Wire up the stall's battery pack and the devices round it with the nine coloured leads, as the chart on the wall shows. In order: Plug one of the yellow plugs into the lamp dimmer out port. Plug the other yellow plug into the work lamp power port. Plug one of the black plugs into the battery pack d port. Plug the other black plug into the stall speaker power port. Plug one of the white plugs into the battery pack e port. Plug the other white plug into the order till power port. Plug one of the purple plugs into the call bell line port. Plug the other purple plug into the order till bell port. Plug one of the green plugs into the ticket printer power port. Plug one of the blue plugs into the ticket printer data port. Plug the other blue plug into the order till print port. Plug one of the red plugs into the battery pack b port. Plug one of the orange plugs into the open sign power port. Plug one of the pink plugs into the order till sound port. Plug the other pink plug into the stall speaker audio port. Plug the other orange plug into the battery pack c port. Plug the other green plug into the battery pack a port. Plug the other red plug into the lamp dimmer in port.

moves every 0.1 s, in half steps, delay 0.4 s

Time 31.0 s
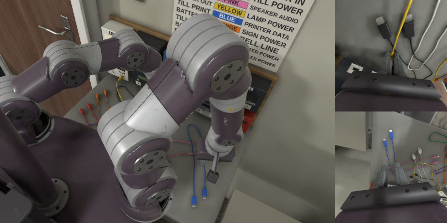C551 R547677339501599514400500506024e522557316 L513725427495593537401500488011e485611387

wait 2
L500474500
L495444503
L476422510500506500500
L451418518500512500500
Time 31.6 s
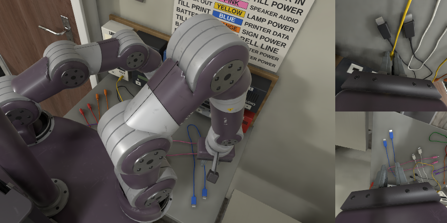C551 R547677339501599514400500506024e522557316 L513725427495593537401500488011e485611387

L428430530500516500500
L412446535501520502500
L407454538501522502500
L408454540503524501500
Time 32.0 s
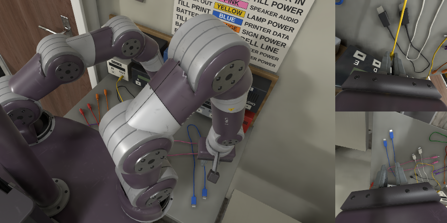C551 R548677339501599514400500506024e522557316 L509710429498593538400501493011e480597388

L406454540503524501500
L406454540503522501500
L404454541503522501500
L403454540503524501500
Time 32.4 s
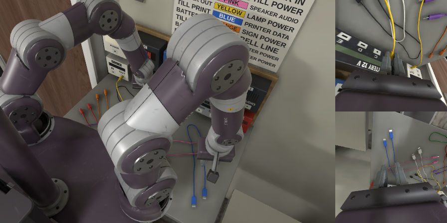C551 R547677340501599514400500506024e522557316 L490700437505592539401501510011e464585392

L407454538503524501500
L409456537501522502500
L417460544501522502500
L434466551503520501500e451484522
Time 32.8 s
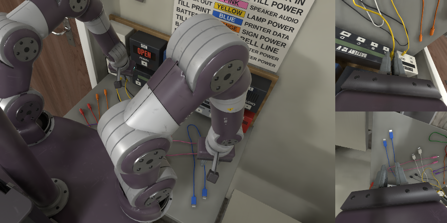C551 R547677339501599514400500506024e522557316 L470690446513591539404501528011e445577394

L473482554503512501500
L506496548
L517502534
L514500520
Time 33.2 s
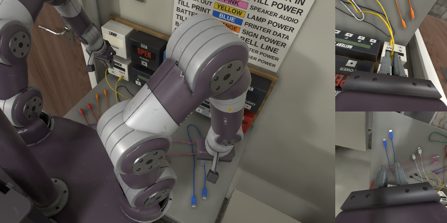C551 R547677339501599514400500506024e522557316 L453681456519591537410501544011e432571397

L506496508
L503496501
L500496500
L500498500500502500500
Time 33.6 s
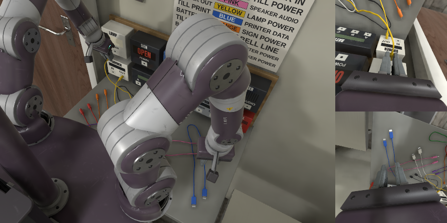C551 R547677340501599514400500506024e522557316 L455681464519591537411500545011e433572404

hold
hold
hold
hold
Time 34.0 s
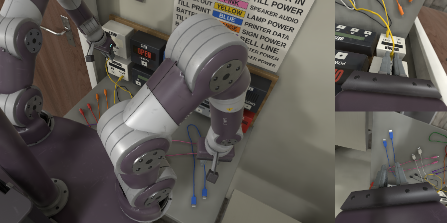C551 R547677339501599514400500506024e522557316 L455681464519591537411500546011e434572404

hold
hold
L501500497
hold
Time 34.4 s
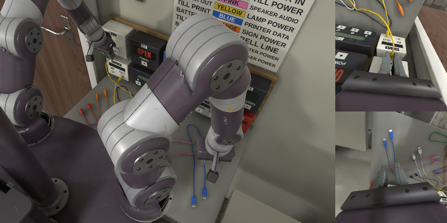C551 R547677339501599514400500506024e522557316 L455681464519591537411500546011e434572404

hold
hold
L497496499
L496494504
L495494507
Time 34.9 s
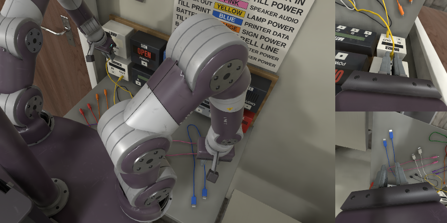C551 R547677340501599514400500506024e522557316 L456681464519591537411500546011e434572404

L495496507500502500500
L499494507
L502496508
L504498507
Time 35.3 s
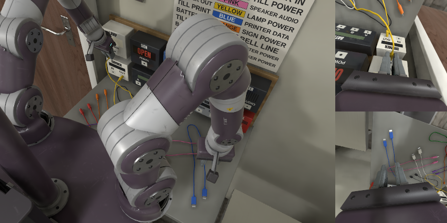C551 R547677340501599514400500506024e522557316 L455681465519591537411500546011e433572405

L506496508
L506498508
L507498510
L508498512
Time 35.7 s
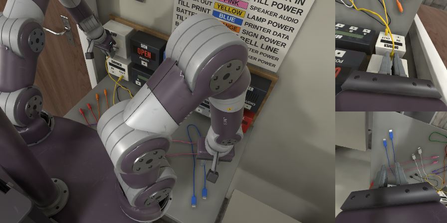C551 R547677339501599514400500506024e522557316 L455680467520591537411500547011e433572406

L509498513
L510498515
hold
hold
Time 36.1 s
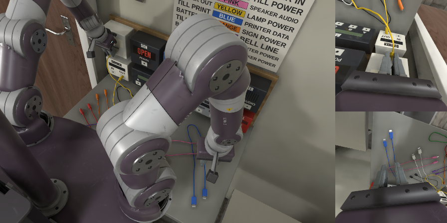C551 R547677339501599514400500506024e522557316 L456680468519591536411500546011e434573407

L504498503
L502498499
L499498494
L498498492500500500500
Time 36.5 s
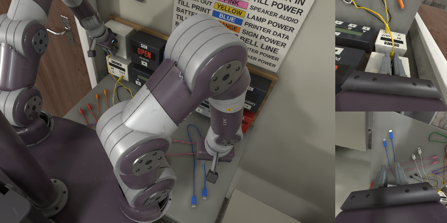C551 R547677339501599514400500506024e522557316 L456680469519591536411500546011e434573407

hold
L498498492
hold
hold
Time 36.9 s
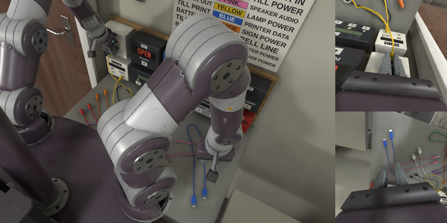C551 R547677340501599514400500506024e522557316 L456680469519591537411500546011e434573407

L498498496500500500500
hold
hold
hold
L499498498
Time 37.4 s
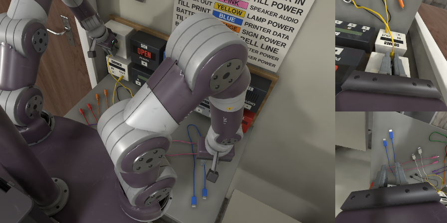C551 R547677340501599514400500506024e522557316 L456680469519591537411500546011e434573407

hold
hold
hold
L499498498500500500515
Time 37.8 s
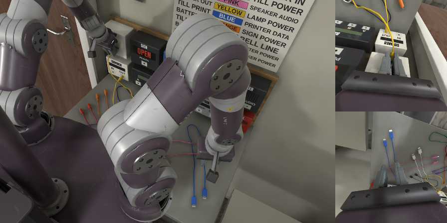C551 R547677340501599514400500506024e522557316 L456680469519591537411500546011e434573407

L499498498500500500511
hold
hold
L498496496
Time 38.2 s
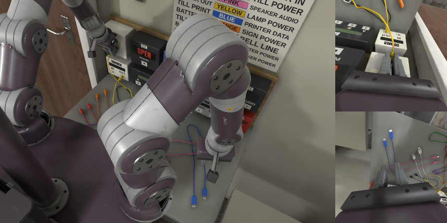C551 R547677340501599514400500506024e522557316 L456680469519591537411500546025e434573407

L491482482
L482464464
L474462439500506500500
L472474418500512500500
L500498411498530501500
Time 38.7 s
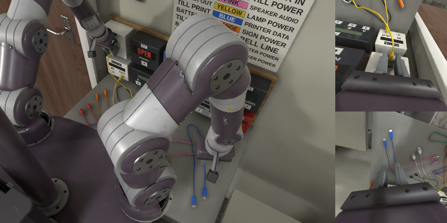C551 R547677340501599514400500506024e522557316 L456680469519591537411500546022e434571405

L535524413499548503504
L553538419499556503500
L556540420499558503500
L556536420500560500500
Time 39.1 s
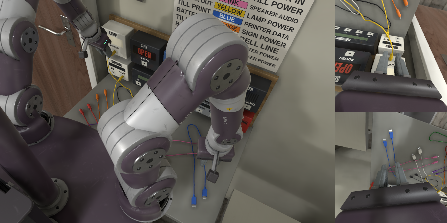C551 R547677339501599514400500506024e522557316 L452673455522591536415500552022e430564394

Re501500502 L557534422500560500500e516530478
L556534425501558502500
L558536428501558502503
L563536439502560499500
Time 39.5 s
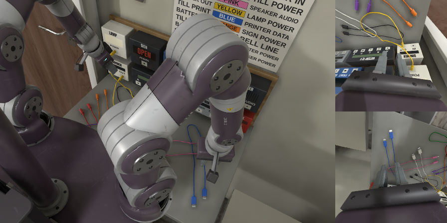C551 R547677340501599514400500506024e522557316 L463681438532591525443498582026e433570389

L570540452502560499497
L578538463500558500500
L580534473502558499500
L583534478502558499500
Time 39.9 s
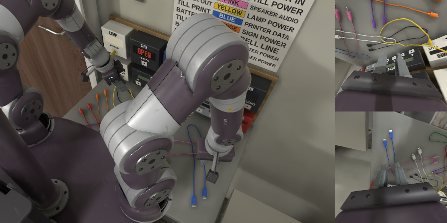C551 R547677339501599514400500506024e522557316 L476689422539592510484497599029e439577387

L584532480502558499500
L583532478503558496500
L581532479503558496500
L575540480503554496505
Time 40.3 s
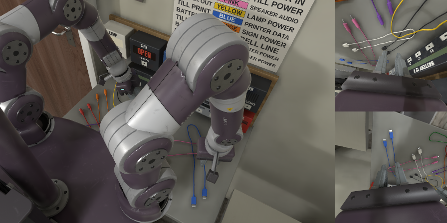C551 R547677339501599514400500506024e522557316 L493698415539592493528496596026e452586392

L566550485503548496500
L543550492503530496497
L519546497501514497500
Re502500504 L506528499e504536500
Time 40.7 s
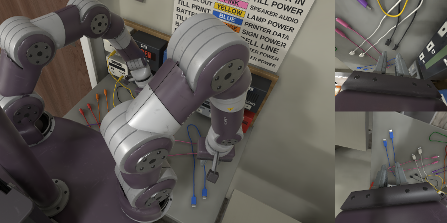C551 R547677339501599514400500506024e522557316 L511705411533592478566494575026e466598396

L500512500
hold
hold
L499500498
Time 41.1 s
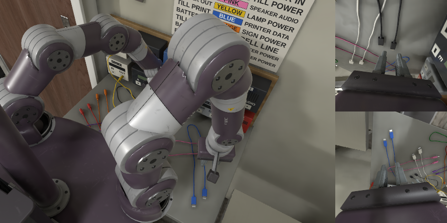C551 R547677339501599514400500506024e522557316 L519716410528592473579494561028e471609397

hold
hold
L497498499
hold
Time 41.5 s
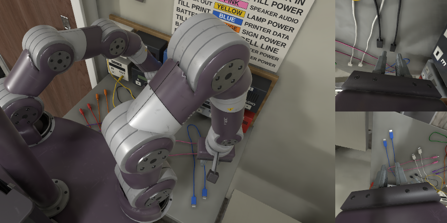C551 R547677339501599514400500506024e522557316 L520717410529592473579493561028e471610397

hold
L497500499501500502500
L498504501499500503500
L499508503497500504500
L499508503498500505500
L499508503498498505500
L501508502
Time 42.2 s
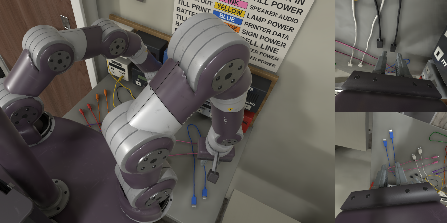C551 R547677339501599514400500506024e522557316 L519717410528592473579493561028e471610397

L499510503500500504500
L499510503500500504500
L498510501
L497510499
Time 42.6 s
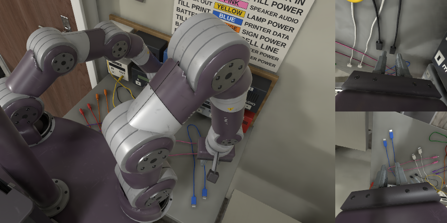C551 R547677339501599514400500506024e522557316 L520720410525592471579498562028e472613398

L496510497
L499508498
L499508498
L497508499500500500473
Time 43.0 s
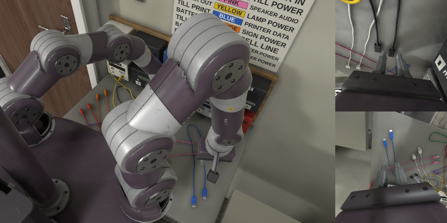C551 R547677339501599514400500506024e522557316 L520722411523593471579499562028e473616398

hold
L498500501
hold
hold
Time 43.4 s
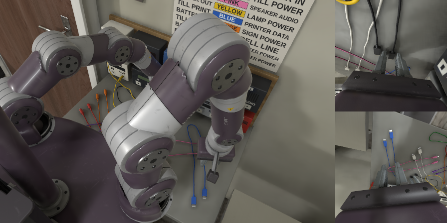C551 R547677339501599514400500506024e522557316 L520725411523593471579499562028e473618398

hold
hold
L498500501
hold
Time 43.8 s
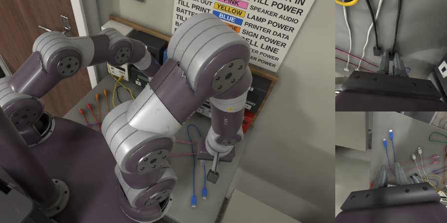C551 R547677339501599514400500506024e522557316 L520725411523593471579500562016e473618398

hold
hold
hold
L497472499
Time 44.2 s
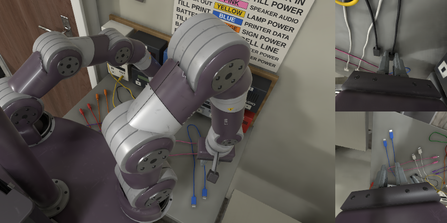C551 R547677339501599514400500506024e522557316 L520725411523593471579500562016e473618398

L496442500500496500500
L493418499500484500500
L489410496498470501500
L489416496498456501500
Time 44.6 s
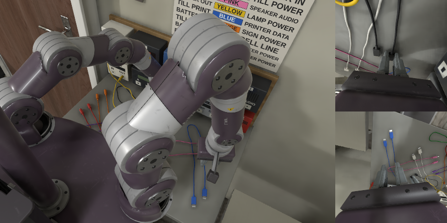C551 R547677339501599514400500506024e522557317 L520723411523593471579499562016e473616398

L488432499498446501500
L487446502498442501500
L488456504498442501500
L490466507499442503500
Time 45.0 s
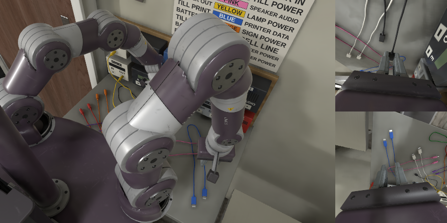C551 R547677339501599514400500506024e522557316 L518705411529593477563499577016e468598394

L490474512499440503500
L493480517500440500500
L494488519500442500500
L495498521501442502500
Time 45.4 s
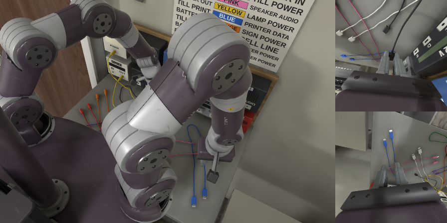C551 R547677339501599514400500506024e522557317 L516696412536593491524500597016e464587389

L496506524501440502500
L495514525500440500500
L495522525500444500500
L496522520500452500500
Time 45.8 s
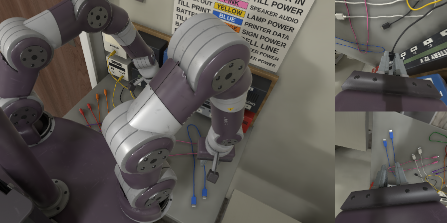C551 R547677339501599514400500506024e522557317 L515694416535593507479500598016e464582387

L496522515500460500500
L496520513500466500500
L495528516501462502500
L495544521501452502500
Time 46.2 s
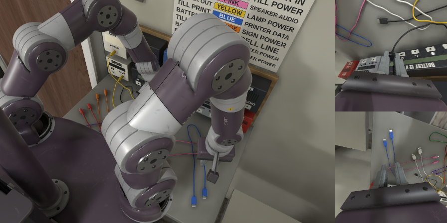C551 R547677339501599514400500506024e522557317 L514698422529594520441501580016e471583389

L502550526499456503500
L511546530500472500500
L513532527500488500500
L513516518502496499500
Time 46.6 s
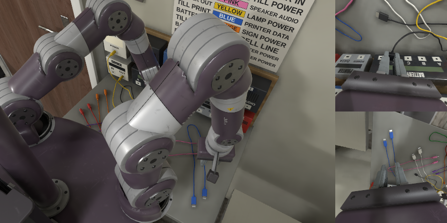C551 R547677339501599514400500506024e522557316 L513705426521593529419501558016e476589391

L509506509
L504500504
L501500502
hold
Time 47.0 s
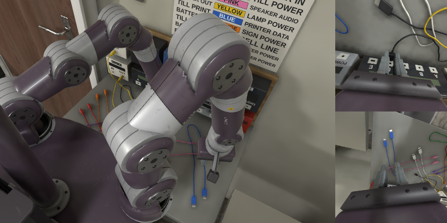C551 R547677340501599514400500506024e522557316 L516714431516594531411500546016e480598393

hold
hold
hold
L497500499
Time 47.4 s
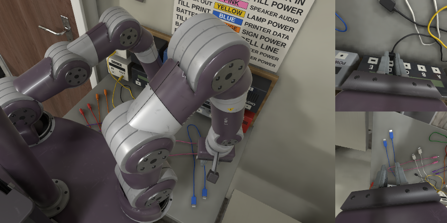C551 R547677339501599514400500506024e522557316 L517714432516594531412500547016e480599394

hold
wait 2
L498498501
L498498505498500501500
L497498508
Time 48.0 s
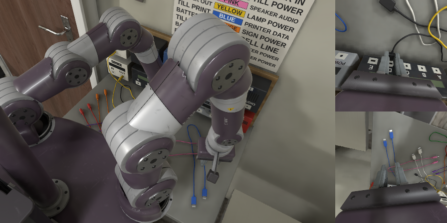C551 R547677339501599514400500506024e522557316 L517714432516594531412500547016e480599394

L498496510
L501496511
L503498510
L504498509
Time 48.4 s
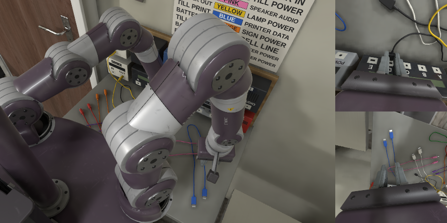C551 R547677339501599514400500506024e522557316 L517714433516594530412500547016e480600394

L504498507
L505498511
L507498514
L508498516
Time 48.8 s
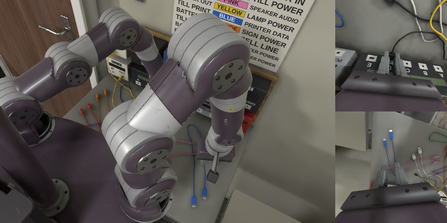C551 R547677339501599514400500506024e522557316 L517714435516594530411500547016e479601395

L508498516
L507498514501500497500
hold
L504498507
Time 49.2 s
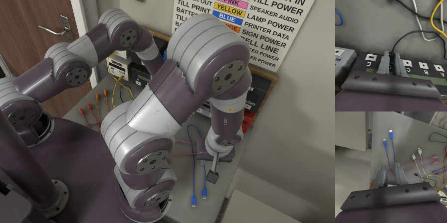C551 R547677339501599514400500506024e522557317 L518714436515594530412500547016e479602396

L502498504
L499498498
L497498495
hold
